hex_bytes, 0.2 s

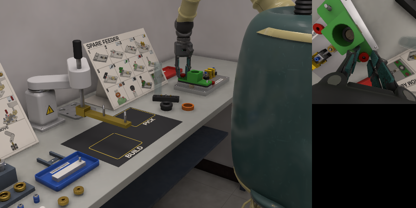R 127 523 1650, 0 100 0, -100 0 -9, 31. Base. Camera 1449, 0 38 92, 100 0 0

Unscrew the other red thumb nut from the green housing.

8058048047FB7FDD55B8E800800800
